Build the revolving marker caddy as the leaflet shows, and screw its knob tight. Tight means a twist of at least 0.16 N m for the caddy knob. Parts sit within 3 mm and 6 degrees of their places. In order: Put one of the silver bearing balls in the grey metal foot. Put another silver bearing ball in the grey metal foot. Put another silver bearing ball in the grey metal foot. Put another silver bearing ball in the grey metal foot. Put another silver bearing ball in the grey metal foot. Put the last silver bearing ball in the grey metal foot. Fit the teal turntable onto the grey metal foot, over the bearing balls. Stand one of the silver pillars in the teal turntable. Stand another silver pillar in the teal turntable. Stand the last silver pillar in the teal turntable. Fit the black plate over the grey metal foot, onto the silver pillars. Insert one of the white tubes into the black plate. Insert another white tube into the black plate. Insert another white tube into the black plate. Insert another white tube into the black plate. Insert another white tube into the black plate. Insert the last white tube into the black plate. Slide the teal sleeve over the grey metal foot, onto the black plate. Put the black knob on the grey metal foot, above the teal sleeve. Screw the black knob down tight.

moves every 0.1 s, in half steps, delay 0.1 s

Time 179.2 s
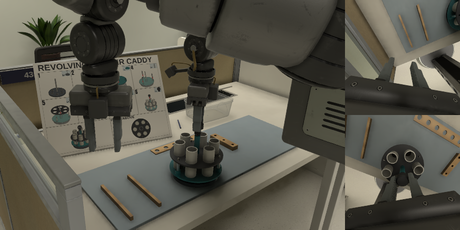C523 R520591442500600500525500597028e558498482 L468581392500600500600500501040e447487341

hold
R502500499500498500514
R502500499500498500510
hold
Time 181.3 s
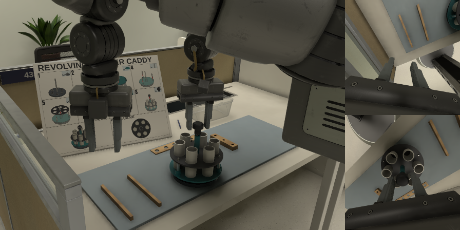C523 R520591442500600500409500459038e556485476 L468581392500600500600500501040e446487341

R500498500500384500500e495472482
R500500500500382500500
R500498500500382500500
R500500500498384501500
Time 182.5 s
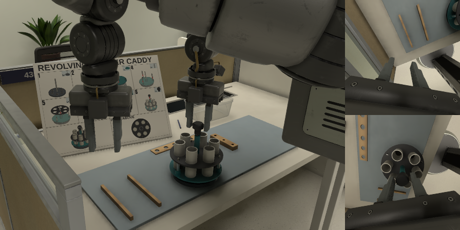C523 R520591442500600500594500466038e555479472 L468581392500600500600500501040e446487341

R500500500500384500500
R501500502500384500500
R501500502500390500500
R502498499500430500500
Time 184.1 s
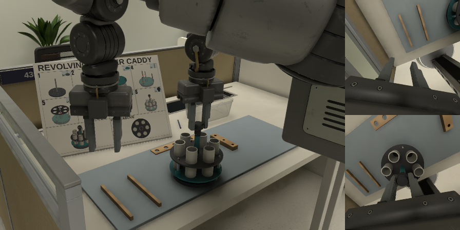C523 R520591442500600500596500529028e555479472 L468581392500600500600500501040e446487341

R500500500500616500500
R500500500500614500500
R500500500500616500500
R500500500500614500500
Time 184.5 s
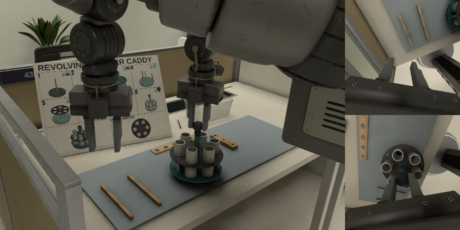C523 R520591442500600500587500450028e556484475 L468581392500600500600500501040e447487341

R500500500500614500500e504520514
R500500500500614500500
R500500500500616500500
R500500500500614500500
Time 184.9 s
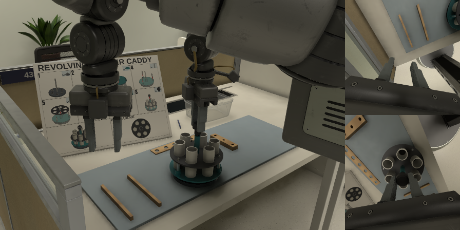C523 R520591442500600500523500403028e556488478 L468581392500600500600500501040e446487341

R500500500500616500500e504518509
R500500500500616500500
R500500500500616500500
R500500500500616500500
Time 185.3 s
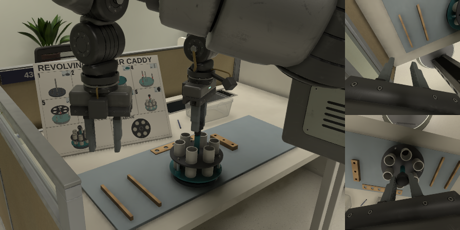C523 R520591442500600500445500416028e557493480 L468581392500600500600500501040e447487341

R500500500500614500500
R500500500500614500500e500502500
R500500500500614500500e500494500
R500500500500616500500
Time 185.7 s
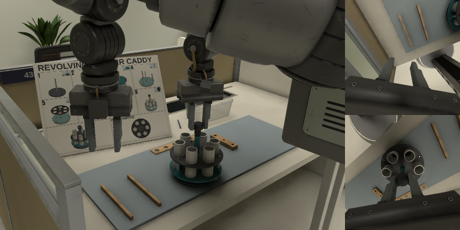C523 R520591442500600500402500482028e558497482 L468581392500600500600500501040e447487341

R500500500500614500500e500498500
R500500500500616500500e500494500
R500500500500616500500
R500500500500614500500e501494497
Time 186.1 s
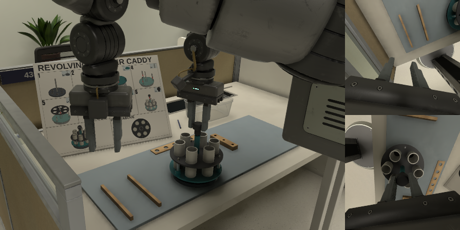C523 R520591442500600500420500559028e558496482 L468581392500600500600500501040e446486341

R500500500500614500500
R500500500500614500500e501506502
R500500500500608500500
R500500500500572500500
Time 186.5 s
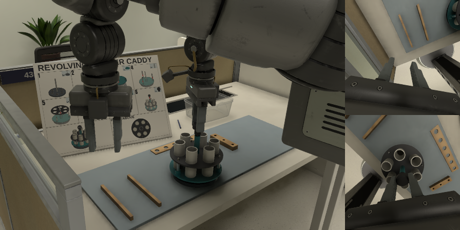C523 R520591442500600500498500600028e558498482 L468581392500600500600500501040e447486341

hold
hold
hold
R500500500500500500515
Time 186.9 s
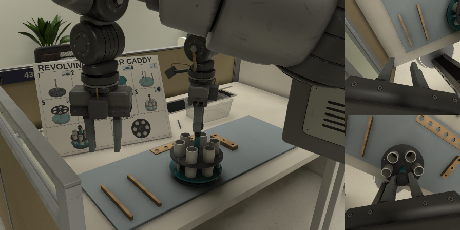C523 R520591442500600500519500598028e558499483 L468581392500600500600500501040e446487341

R500500500500500500510
hold
R502500499
hold
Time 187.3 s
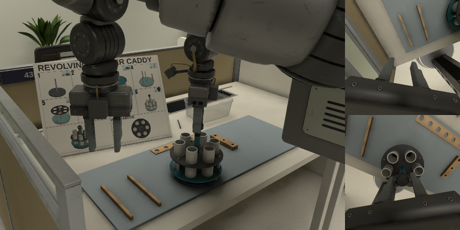C523 R520591442500600500519500598038e558499483 L468581392500600500600500501040e446487341

hold
R500500500500476500500
R500500500500432500500
R500498500500400500500e497474492
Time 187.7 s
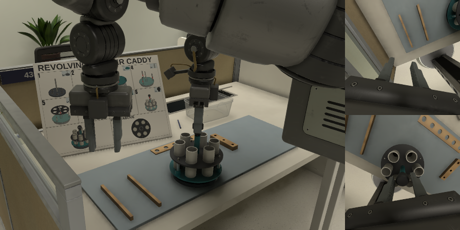C523 R520591442500600500507500600038e558499483 L468581392500600500600500501040e446487341

R500500500500388500500
R500500500500386500500
R501500502500386500500
R501498502500386500500e495474489
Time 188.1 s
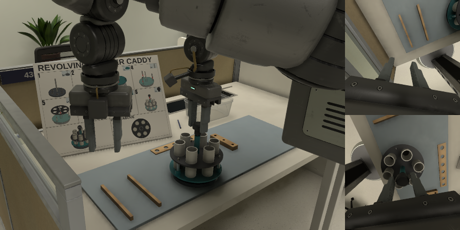C523 R520591442500600500434500575038e558495481 L468581392500600500600500501040e447487341

R500498500500386500500
R502500499500386500500
R500500500500386500500e496476486
R500500500500384500500
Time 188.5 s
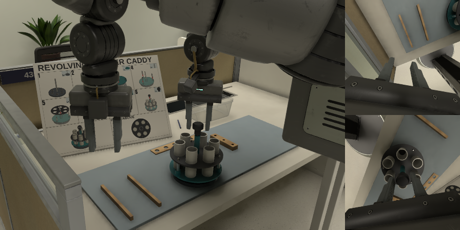C523 R520591442500600500400500505038e557490479 L468581392500600500600500501040e446487341

R500500500501384502500
R502500499500386500500
R500498500500384500500e495476484
R500498500500384500500
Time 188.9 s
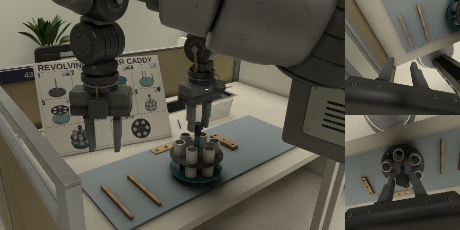C523 R520591442500600500429500430038e556485476 L468581392500600500600500501040e447487341

R500500500498386501500e496474483
R500500500498384501500
R501500502500386500500
R500498500500386500500e501494497
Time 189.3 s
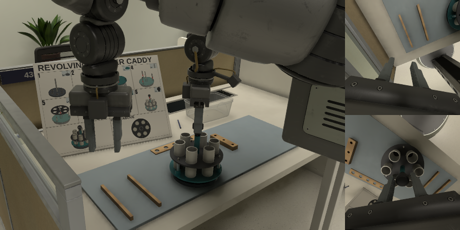C523 R520591442500600500512500401038e555479472 L468581392500600500600500501040e446487341

R500500500500386500500
R500500500500386500500e501500502
R500500500500384500500e501500502
R502500499500386500500e501500502
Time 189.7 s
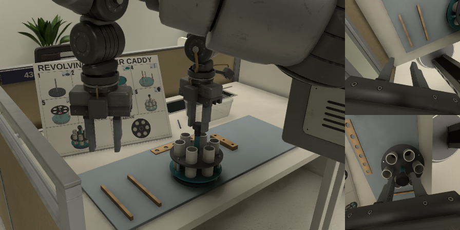C523 R520591442500600500580500440038e555479472 L468581392500600500600500501040e446487341

R500500500500384500500e502500503
R500500500500384500500
R500500500500384500500e502504506
R500498500500384500500
